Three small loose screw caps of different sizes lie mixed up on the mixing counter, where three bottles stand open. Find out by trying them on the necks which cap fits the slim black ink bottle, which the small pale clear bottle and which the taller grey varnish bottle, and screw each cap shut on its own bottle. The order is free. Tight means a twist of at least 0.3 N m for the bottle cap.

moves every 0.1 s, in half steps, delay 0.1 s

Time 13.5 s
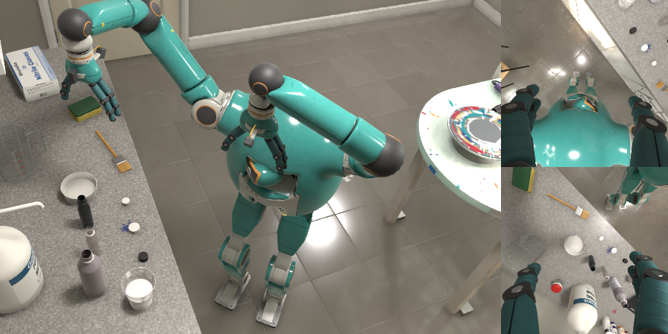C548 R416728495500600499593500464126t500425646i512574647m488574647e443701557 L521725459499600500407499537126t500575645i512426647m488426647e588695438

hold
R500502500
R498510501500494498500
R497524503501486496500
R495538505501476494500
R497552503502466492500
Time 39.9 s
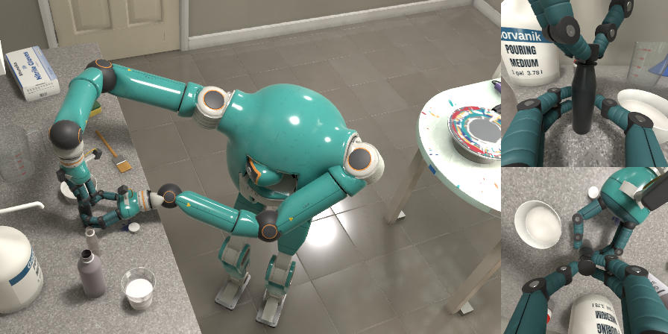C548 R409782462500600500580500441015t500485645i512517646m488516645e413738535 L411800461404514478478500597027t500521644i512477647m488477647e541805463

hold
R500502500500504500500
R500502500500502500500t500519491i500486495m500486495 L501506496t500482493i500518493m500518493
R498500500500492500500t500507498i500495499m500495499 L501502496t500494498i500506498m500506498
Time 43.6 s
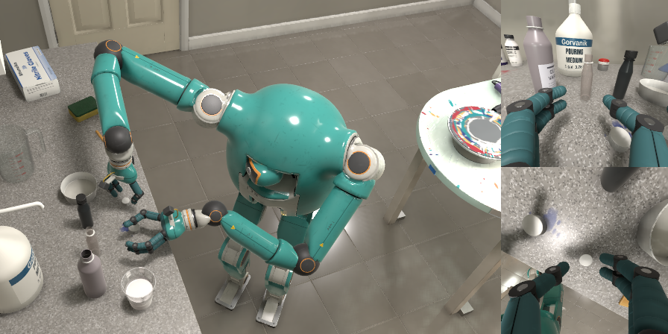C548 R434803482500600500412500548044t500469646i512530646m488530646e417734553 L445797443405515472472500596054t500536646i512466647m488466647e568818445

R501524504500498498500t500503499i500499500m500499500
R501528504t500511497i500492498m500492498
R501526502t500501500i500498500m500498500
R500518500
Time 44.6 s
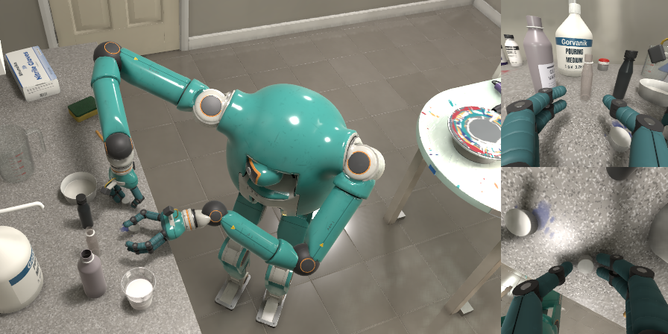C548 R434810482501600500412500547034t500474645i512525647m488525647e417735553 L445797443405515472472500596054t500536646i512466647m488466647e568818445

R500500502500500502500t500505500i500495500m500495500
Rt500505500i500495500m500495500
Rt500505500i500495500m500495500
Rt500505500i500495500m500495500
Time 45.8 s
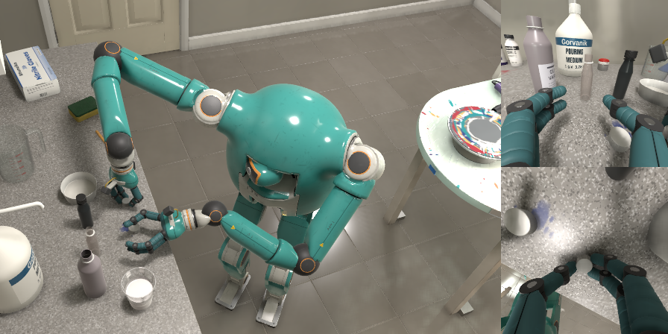C548 R434810483500600500412500547015t500482645i512517647m488512647e417735553 L445797443405515472472500596054t500536646i512466647m488466647e568818445

Rt500509497i500492498m500493497 L498500500
R500494500t500510497i500492497 L488504497500502500500
R500482498500496500500 L474506495
R498460493500482500500t500509497 L457508491500502500500
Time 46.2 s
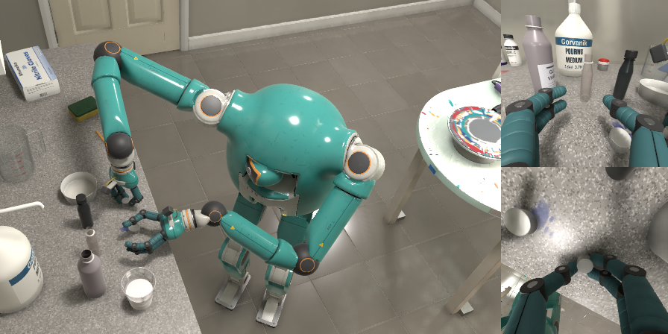C548 R434810483500600500412500547013t500483645i512516647m488511646e417735553 L444798443405515472472500596054t500536646i512466647m488466647e567817445

R495438486500464500500 L447510489500502500500
R491414477500442500500 L453508490
R491400471502424500500 L469506492
R489398464502418500500t500510496i500491497m500493497 L487502495
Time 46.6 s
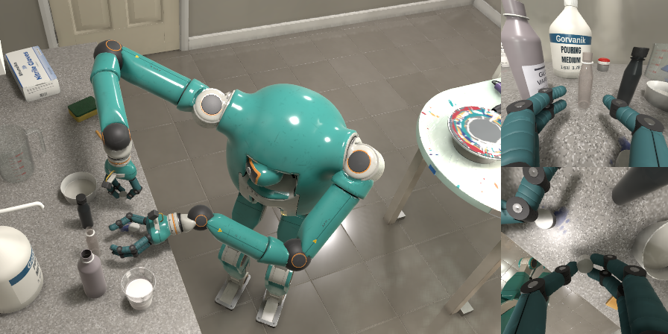C548 R433797480500600499403500523013t500483645i512516646m488511646e417734552 L434800441405515474473500596054t500536646i512466647m488466647e561814447

R487406455502416500500t500511496i500490497m500492497e487508445
R480430439500420500500t500513495i500489496m500491496e488510427 L500500500
R475456419500424500500i500488496m500490496e488516408
R470480406502426500500t500514495e493520397
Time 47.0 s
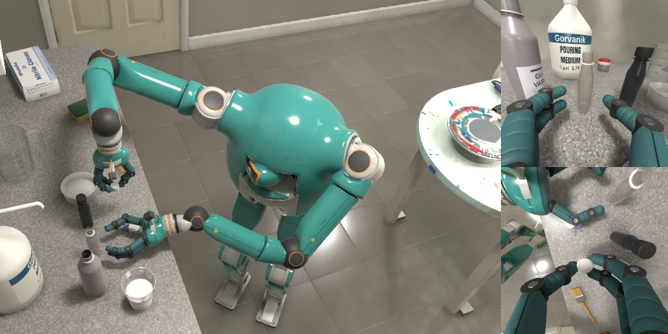C548 R430777470500600499407500463013t500483645i512516646m488511646e414736541 L433800440405515473473500596054t500536646i512466647m488466647e559813447

R468490399502428500500e501520393
R468496399502432500500
R471496404500438500500
R478498426500452502500e517498432
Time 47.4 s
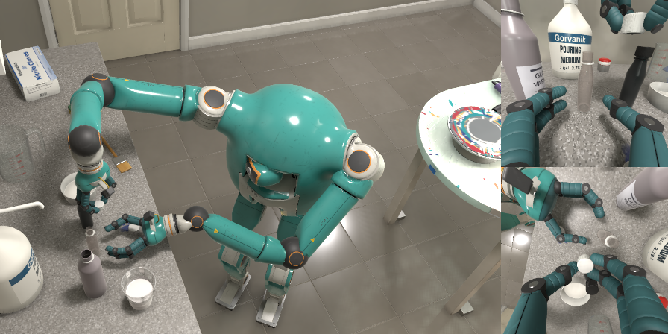C548 R423774449501600501439501421012t500484645i512516646m488510646e414740518 L433800440405515473473500596054t500536646i512466647m488466647e559813447

R485500453498468501500e514490462 Le500494492
R491498479498484501500
R498498493t500509497i500490497m500494498
R500504500500500502500
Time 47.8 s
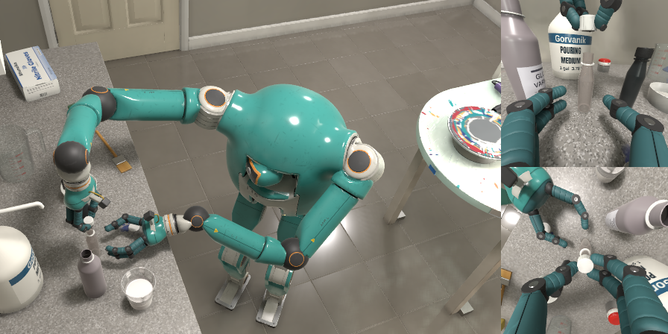C548 R420773438500600500461501408012t500484645i512516646m488510646e417740508 L433799440405515473473500596054t500536646i512466647m488466647e559812446

Rt500509496
R498500500 L498500500t500496500i500504500m500504500
R498500501 L492500500t500495500i500505500m500505500
R495500503 L486500498t500495500i500505500m500505500
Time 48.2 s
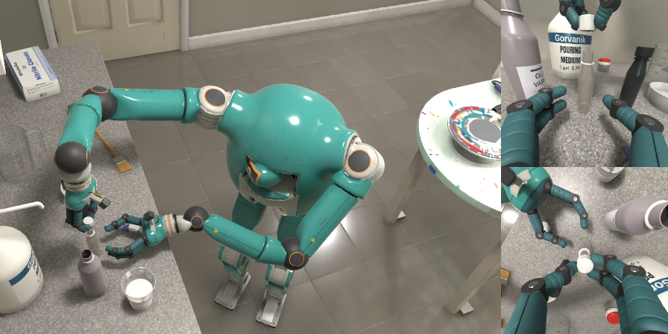C548 R420773438500600500461500408013t500483645i512516647m488511646e417740508 L433800440405515473473500596052t500535646i512466647m488466647e559812446

R495500505 L476500496t500496499m500504499
R495500505 L467502493t500488497i500509498m500509498
L465502493t500499500i500501500m500501500
L469504492
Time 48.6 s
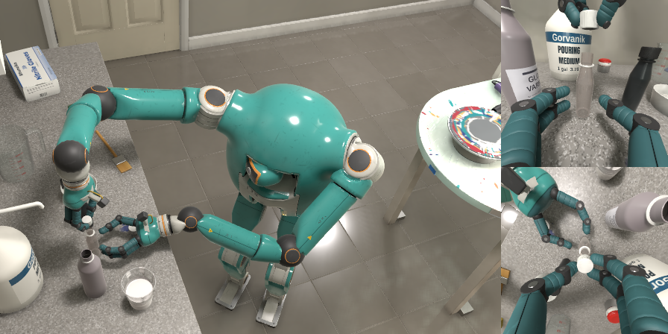C548 R419773439500600500461500408013t500483645i512516647m488511646e417740509 L428800439405515474473500596038t500528645i512472646m488473646e555810448

L477504494
L485502496
hold
hold
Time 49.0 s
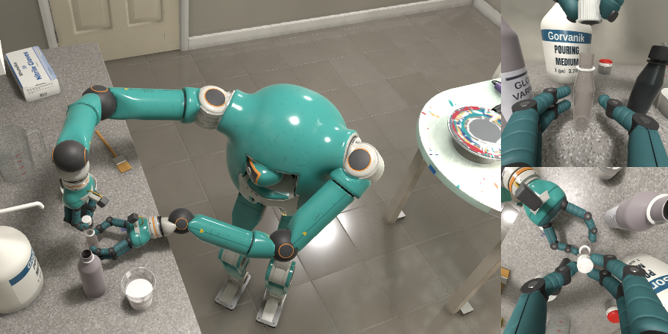C548 R419773439500600500461500408013t500483645i512516647m488511646e417740509 L422801438405515474473500596040t500529645i512472647m488472647e551807449

hold
L498500500t500495500i500505500m500505500
L496500499498500500500
Lt500495500i500505500m500505500
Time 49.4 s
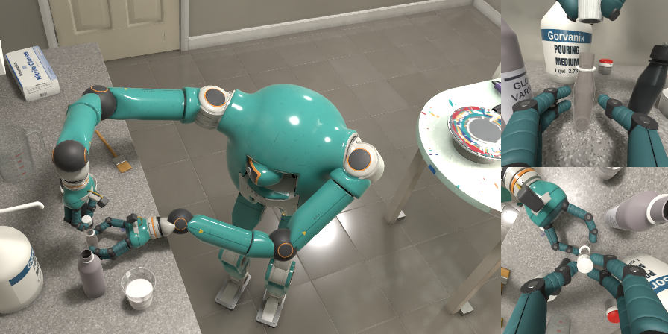C548 R419773439500600500461500408013t500483645i512516647m488511646e417740509 L422801438405515473473500596036t500527646i512474647m488474647e551807450

L498500500t500495500i500505500m500505500
Lt500495500i500505500m500505500
Lt500495500i500505500m500505500
Lt500499500i500501500m500501500
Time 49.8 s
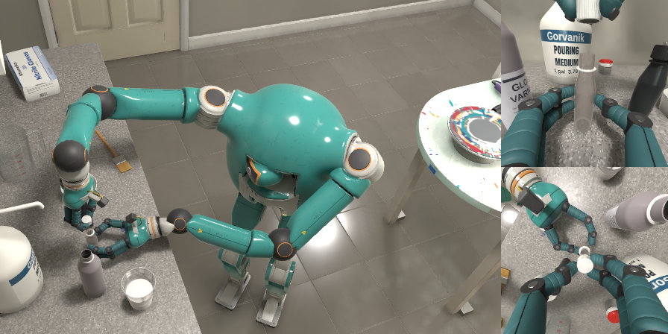C548 R419773439500600500461500408013t500483645i512516647m488511646e417740509 L421801438405515473473501596027t500522646i512479647m488479647e550807450

L500504500t500489496i500508497m500508497
Lt500479491i500516494m500516494
Lt500472486i500521491m500521491
Lt500473487i500520492
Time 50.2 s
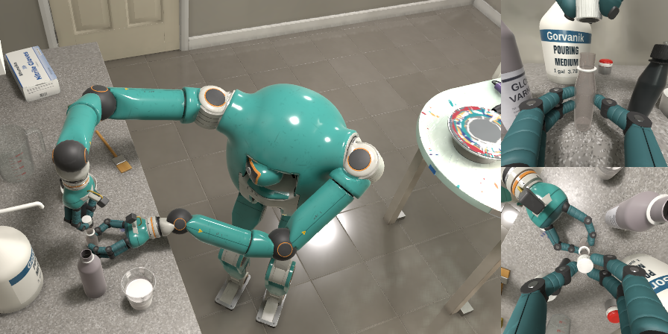C548 R419773439500600500461500408013t500483645i512516647m488511646e417740509 L421801438405515473473501596024t500521645i512480646m488480646e550807450

Li500521492m500521492
hold
R500508500 L500504500
R500522502 L500506500
R500532502498500500500
R500530502
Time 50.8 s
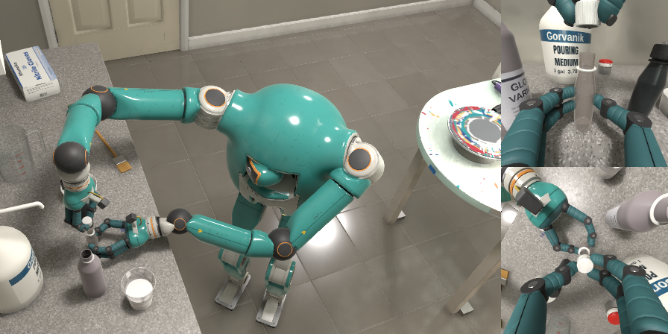C548 R419776439500600500461500408013t500483645i512516647m488511646e416741510 L421801438405515474473501596023t500520645i512480646m488480646e550807450

R500520502
R498508500 L502506499
hold
hold
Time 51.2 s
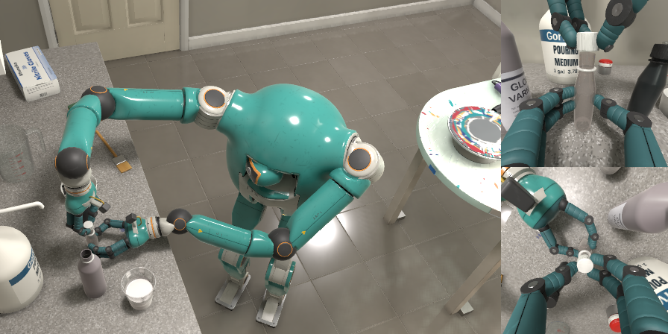C548 R419780439500600499461499408013t500483645i512516647m488511646e416742511 L421801438405515474473501596023t500520645i512480646m488480646e550807450

hold
R500500500 L500508498
R501502502
R501506502
R500510502
R498512500
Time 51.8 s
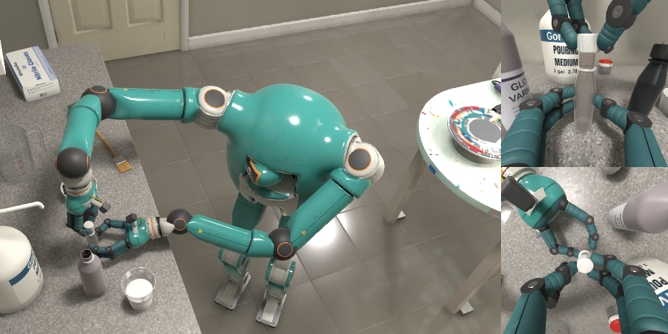C548 R419780439500600499461499408013t500483645i512516647m488511646e416742511 L421801438405514474473501596023t500520645i512480646m488480646e550807450

R498512500
R500512500
R500512500
R500512500
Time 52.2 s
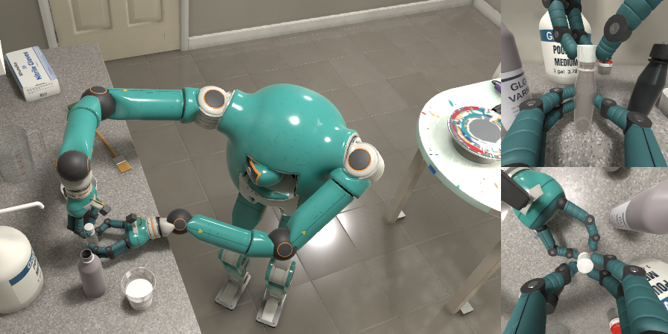C548 R419783440500600499461499408013t500483645i512516647m488511646e415743512 L421801438405514474473501596023t500520645i512481646m488480646e550807450

R500500500t500511496i500488496
Rt500512495i500487495m500493497
R498502500
Ri500488495
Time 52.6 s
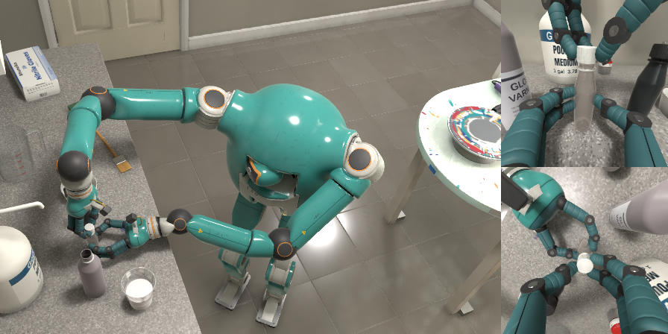C548 R419783439500600499461499408012t500483645i512516646m488510646e415743512 L421801438405514474473501596023t500520645i512481646m488480646e550807450

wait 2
Rm500494498
R500502500500514500500t500515494i500485495m500491497
R500502502500538500500t500517493i500484494m500490496
R500502502502562500500m500489496
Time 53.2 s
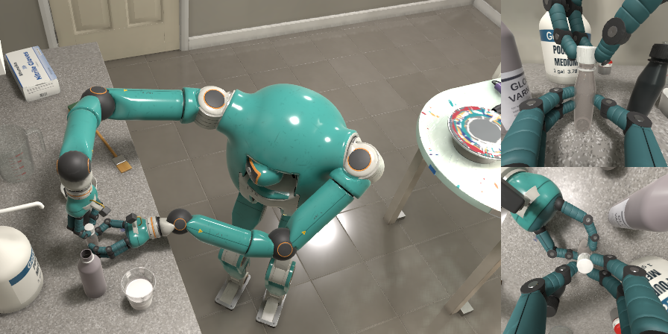C548 R419783440500600499450499414012t500484645i512516646m488510646e415743512 L421801438405514474473501596023t500520645i512481646m488480646e550807450

R501504502502580500500
R502504500500588500500t500519491i500482492m500488495
R500504502500590500500t500521490i500480492m500486494
R500504502500590500500t500524488i500478490m500484493
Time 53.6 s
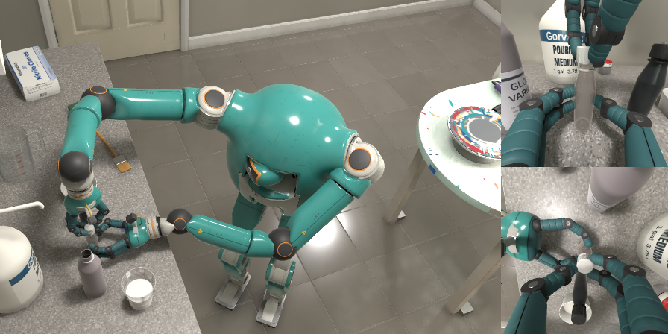C548 R419783440499600500413499451011t500484645i512516646m488509646e415743512 L421801438405514474474501596023t500520645i512481646m488480646e550807450

R502504500500590500500m500485493
R502502500500590500500
R502502500500590500500
R500504498500590500500
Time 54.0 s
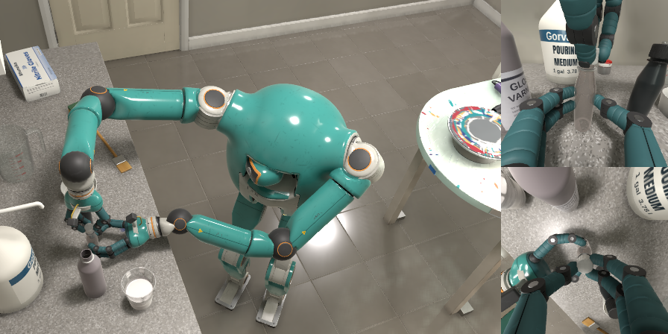C548 R420783440499600500401499516011t500484645i512515646m488508646e415743512 L421801438405514474474501596023t500520645i512481646m488480646e550807450

R500504498500590500500
R500504498500590500500
R500502498500590500500
R500502498500590500500
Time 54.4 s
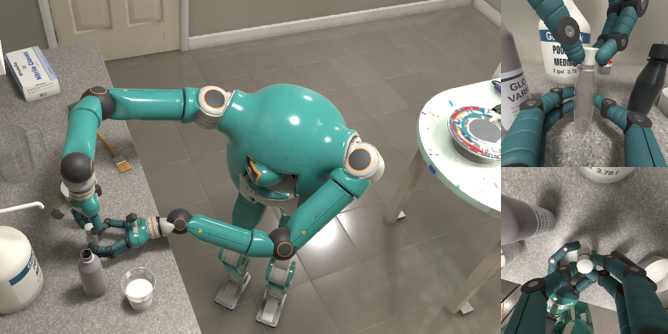C548 R420784440499600500432499573011t500484645i512515646m488508646e415743511 L421801438405514474474501596023t500520645i512481646m488480646e550807450

R500504498500590500500
R499504498500590500500
R499504498500590500500
R499504498500590500500
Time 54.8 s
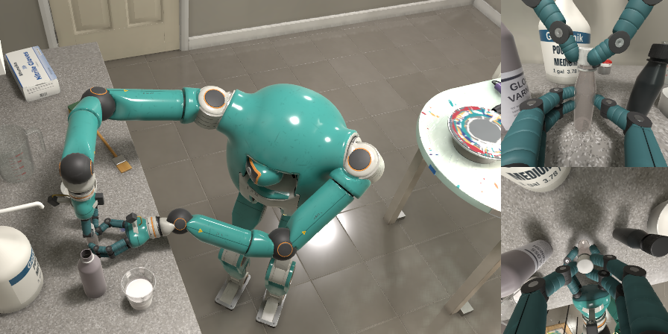C548 R420784439500600501492499600011t500484645i512515646m488508646e416743511 L421801438405514474474501596023t500520645i512481646m488480646e550807450

R499502498500592500500
R499504498500592500500
R498504500500590500500
R498502500500590500500
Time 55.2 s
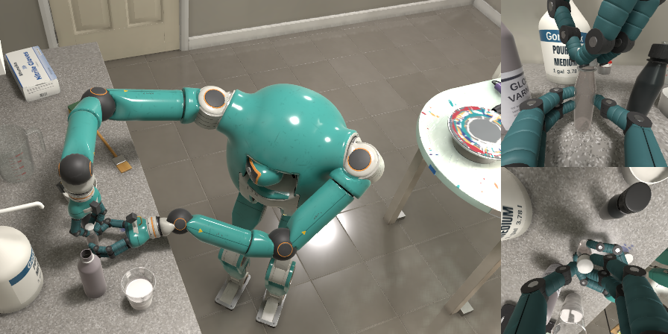C548 R420784439500600500562500578011t500484645i512515646m488508646e416743510 L421801438405514474474501596023t500520645i512481646m488480646e550807450

R496504499500588500500
R496504499500580500500
R496504499500568500500
R498504500500542500500 L499510496
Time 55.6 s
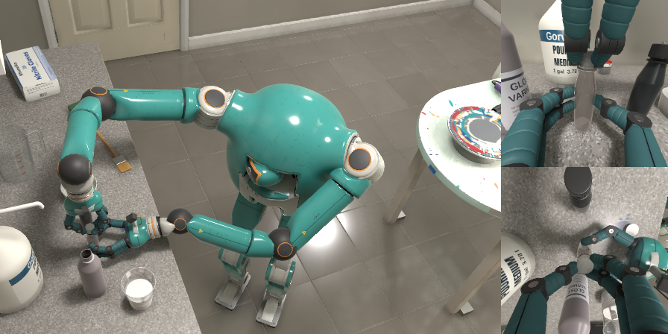C548 R420784438500600500593500536011t500484645i512515646m488508646e416743510 L421801438405514474474501596023t500520645i512481646m488480646e550807450

hold
hold
hold
R498502500500522500500
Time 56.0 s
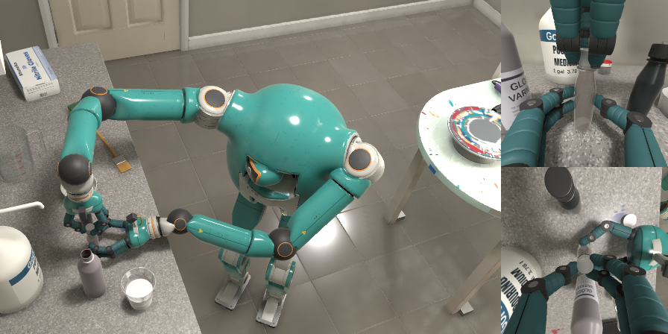C548 R420784438500600500597500524011t500484645i512515646m488508646e416743510 L421801438405514474474501596023t500520645i512481646m488480646e550807450

R498502500500542500500
R498502500500548500500
R498502501500546500500
R498502501500544500500
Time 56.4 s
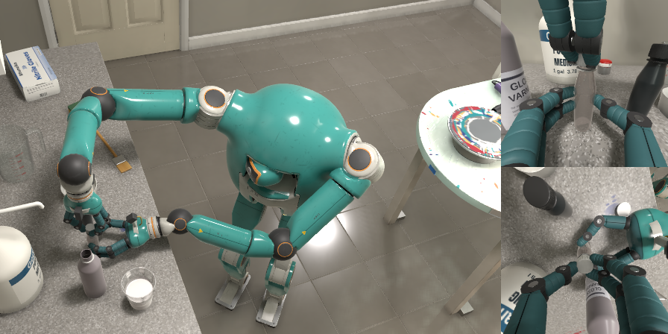C548 R419784438500600500600500496011t500484645i512515646m488508646e416743510 L421801438405514474474501596023t500520645i512481646m488480646e550807450

R498502500500540500500
R498502500500534500500 Lm500522491
R498502500500532500500m500487494
R498502500500530500500
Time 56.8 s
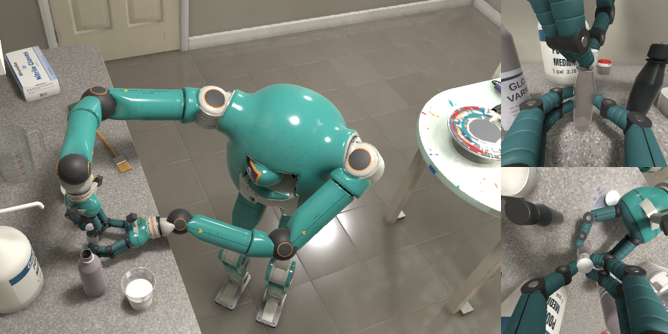C548 R419784438500600500594500466011t500484645i512516646m488508645e416743511 L421801438404514474474501597023t500520644i512480646m488479647e550807450

R498502500500530500500
R498502500500522500500
R498502501500514500500 L501508494t500476489m500523490
R498502501500512500500
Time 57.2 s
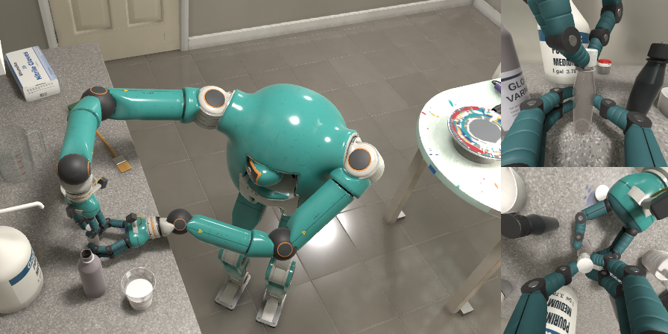C548 R419784438500600500588500452010t500484645i512516646m488508645e416742511 L421801438404514474474501597022t500519644i512480647m488479647e550807450

R498502500500512500500
R498502500500512500500
R498502500500512500500
R496502501500518500500
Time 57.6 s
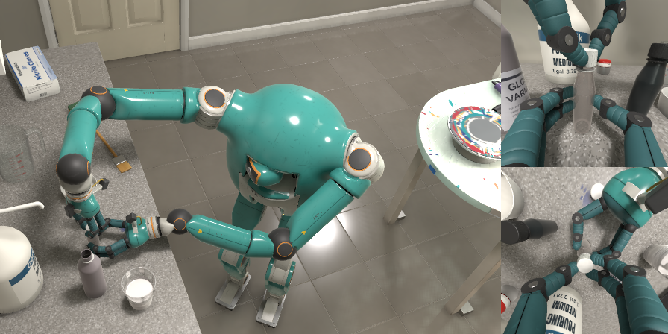C548 R419784439501600500584499446010t500484645i512516646m488508645e416742511 L421801438404514474474501597022t500519644i512481647m488479647e550807450

R496502501500526500500
R498502501500522500500 L501510494
R498502500500516500500
R498502500500512500500 Lt500477490i500521491m500524490
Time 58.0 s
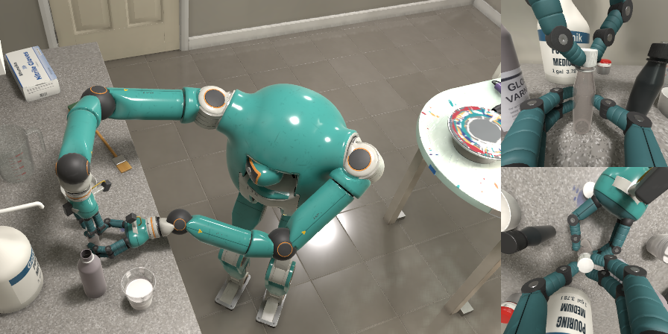C548 R419784439501600499576499435010t500485644i512516646m488508645e416742511 L421801438404514475474501597021t500518644i512481647m488479647e550807450

R498502500501512502500
R498502500501512502500e501492502
R498502500500512500500
R498502500500512500500
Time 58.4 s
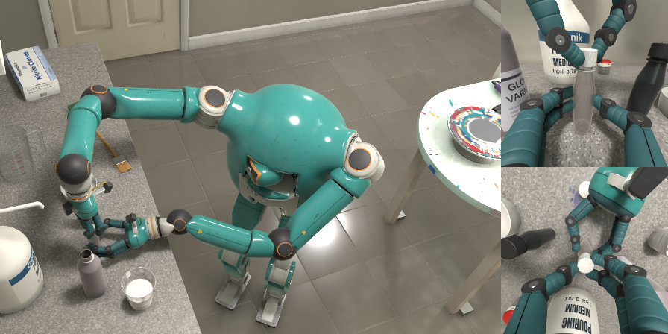C548 R419784439500600500570500428010t500485644i512516646m488508646e416741511 L421801438404514475474501597021t500518644i512481647m488479647e550807450

R498502500500512500500
R498502500500512500500
R498502500500512500500
R498502501500510500500
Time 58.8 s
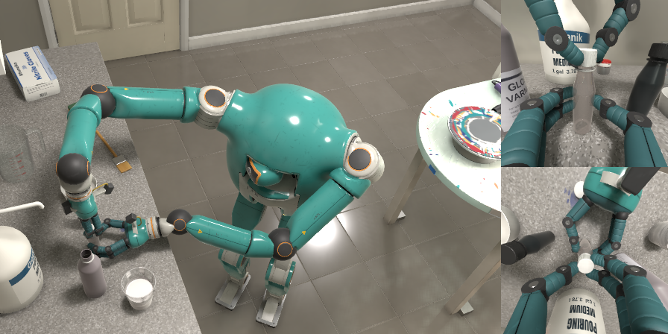C548 R419784439500600500565499424010t500485644i512516646m488509646e416741511 L421801438404514475474501597021t500518644i512481647m488479647e550807450

R498502501500512500500 L503508495
R496502499500512500500
R496502499500512500500
R498502500500512500500 Lt500478491i500522490
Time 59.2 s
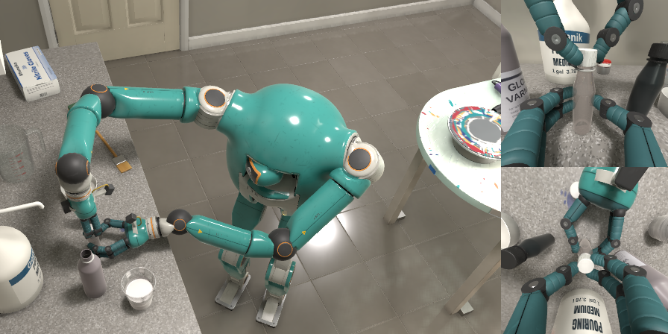C548 R419784439501600499559499420010t500485644i512516646m488509646e416741512 L421801438404514475475501597021t500518644i512481647m488479647e550807450

R498502501502512500500
R498502501501512502500
R500500498500498500500
hold
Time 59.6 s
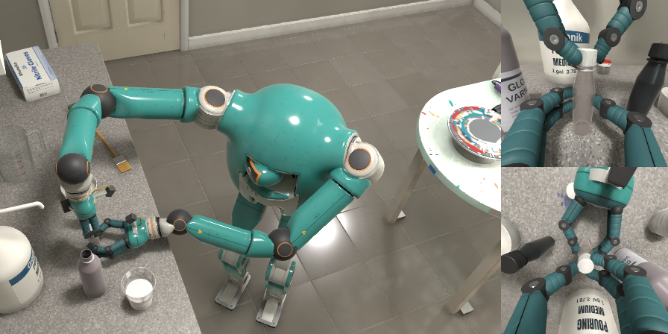C548 R419784439500600500554499416010t500485644i512516646m488509646e416741511 L421801438404514475475501597021t500518644i512481647m488480647e550807450

hold
hold
hold
R498502500500492500500t500513494i500487495m500492497 L503504497t500488496i500513495m500514495
R498502500500484500500t500501500i500499500m500499500 L503500497t500499500i500501500m500501500
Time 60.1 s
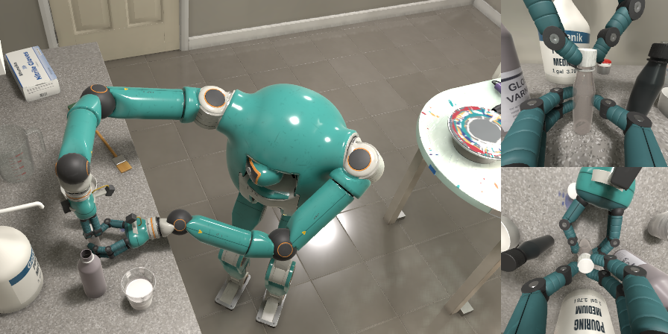C548 R419784439501600499558499418010t500485644i512516646m488509646e416741511 L421801438404514475475501597021t500519644i512481647m488480647e550807450

R498500500500484500500t500499500i500501500m500501500 Lt500501500i500499500m500499500
R500502500500486500500t500498500i500502500m500502500 L501500496t500502500i500497500m500497500
R500502500500490500500t500497500i500503500m500503500 L500500498t500503500i500496500m500497500
R500500500500494500500t500493500i500507500m500511500 Lt500507500i500492499m500493499
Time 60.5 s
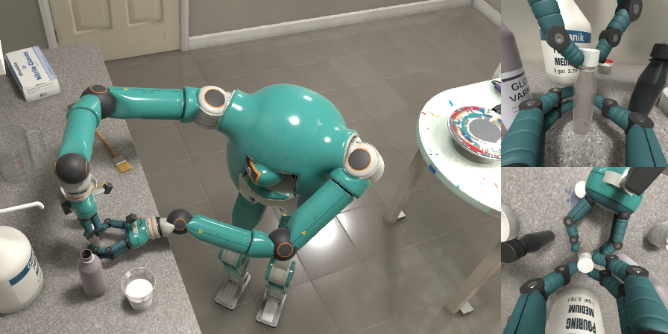C548 R419784439501600499567499426016t500482645i512519646m488511646e416742511 L421801438405515474473501596027t500522644i512478647m488477647e550807450

R500490500500488500500t500484500i500517500m500524500 L502498500t500518501i500485500m500486500
R502476500500474500500i500515500 L508498502t500524501i500478500m500479500
R505464503500450500500t500490500i500508500m500513500 L525496506t500520501i500481500m500481500
R511460507500432500500 L544494513t500511500
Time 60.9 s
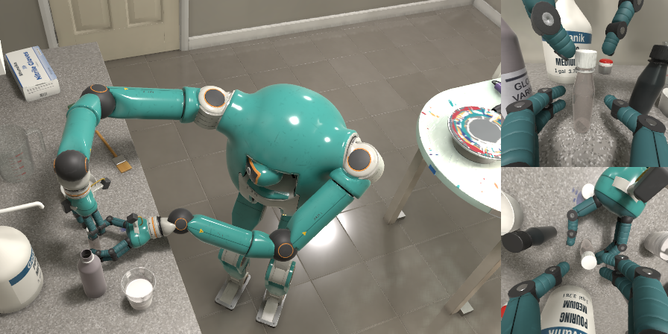C548 R419781439501600499578499437048t500468645i512534646m488532646e416741511 L423801438405515473473501596065t500542646i512461647m488460647e551808450

R519470515500420500500 L566490517
R528486522500412500500 L581484515e560530476
R530496526500408500500 L579470500503496497500e552512466
R532500529500406500500 L565454480504494493500i500499500
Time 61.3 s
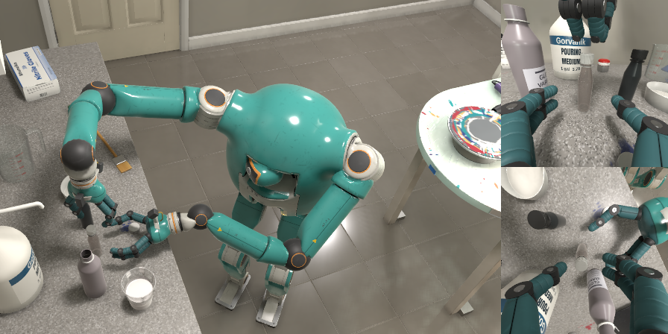C548 R424775443501600500600499502051t500465645i512534646m488534646e416739513 L439797440405516472472500596079t500549646i512453647m488452647e564814445

R534500529500406500500 L548438457505490489500
R534500527502408500500 L534426439506486485500
R534502527502408500500 L529424435506486485500e487436453
R532504527500408498500 L526430439505486487500e489436456
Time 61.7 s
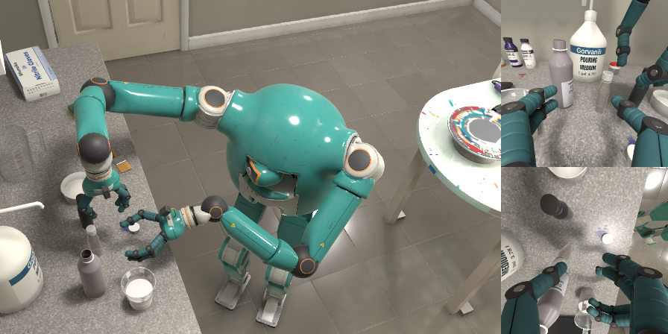C548 R431775449500600501581499558051t500465645i512534646m488534646e415740516 L448784431409525466465499594080t500549646i512452647m488452647e564809438

R531514524500408498500e495500519 L521446452505490489500
R527530523500408500500e495504519 L512464468502494492500
R522548520500408500500e495510519 L506482485501496496500
R518562517500408498500 L501496494
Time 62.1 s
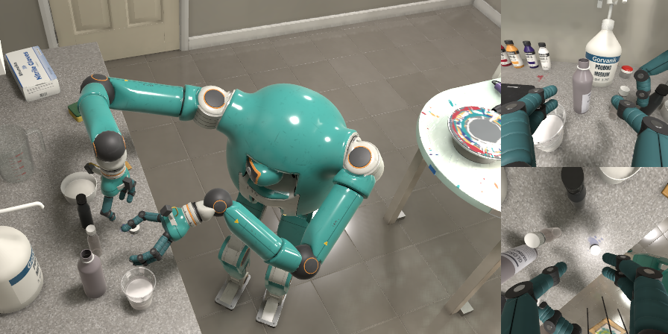C548 R437780454500600501526499597051t500465645i512534646m488534646e414740521 L452774422413532461459500591080t500549646i512452647m488452647e563797430

R519566515500408498500
R519566513498408500500
R517566513498410500500
R515560514500416498500
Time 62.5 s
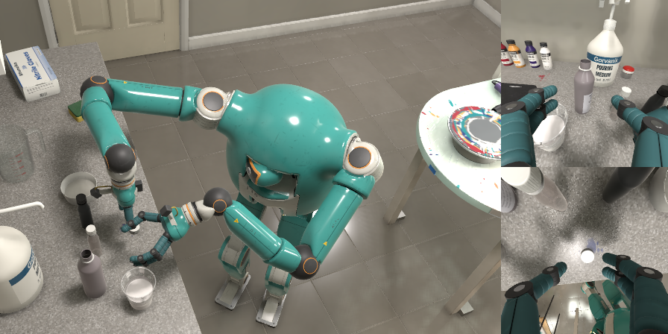C548 R441794457500600500459499591051t500465645i512534646m488534646e413744524 L452773421414532461458500591080t500549646i512452647m488452647e562797430

R514546512500436498500
R509532506498458500500
R505516503500478500500
R501504502500492500500
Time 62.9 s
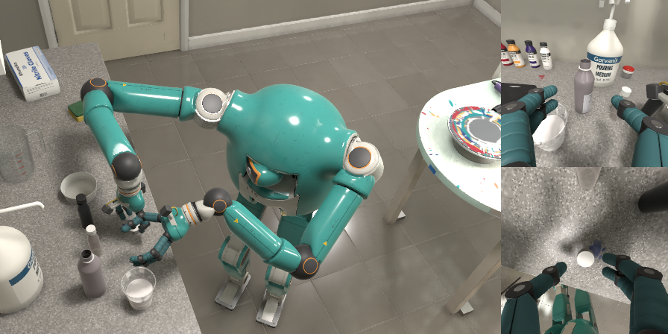C548 R444803459500600500425500566051t500465645i512534646m488534646e412748526 L452774421414532461458500591080t500549646i512452647m488452647e562797430

hold
hold
R500508500t500504500i500496500m500496500
R500516500i500497500m500497500
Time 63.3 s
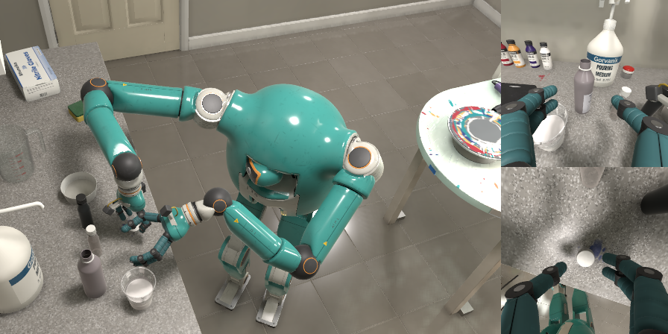C548 R444803459500600500424500565051t500465645i512534646m488534646e412748526 L452774421414532461458500591080t500549646i512452647m488452647e562797430

R500526502t500512498i500491499m500491499
R500530502t500503500i500498500m500498500
R500524500t500511497i500491498m500491498
R500516500t500496501i500502500m500502500e500500500
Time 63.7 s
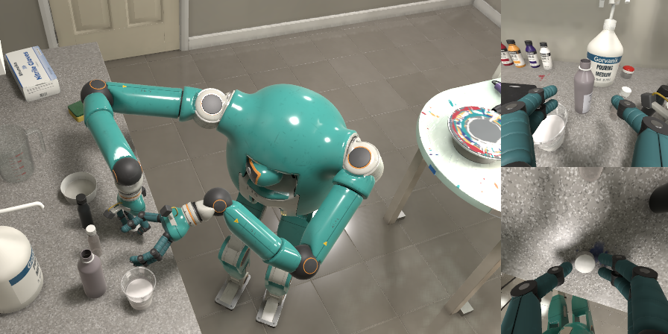C548 R443809459500600500424500565037t500473644i512528646m488528646e412749526 L452774421414532461458500591080t500549646i512452647m488452647e562797430

R500508500e500496502
Ri500504501m500504501e500498502
hold
hold
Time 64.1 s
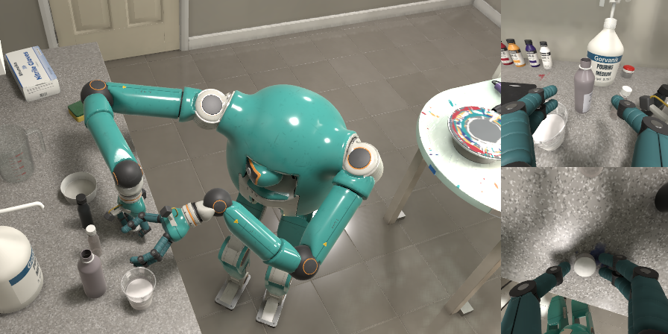C548 R443810459500600500424500565042t500470645i512529646m488529646e412749526 L452773421414532461458500591080t500549646i512452647m488452647e562797430

Rt500504500i500497500m500497500
Ri500496500m500496500
Rt500505500i500496500m500496500
R502500499t500504500i500496500m500496500
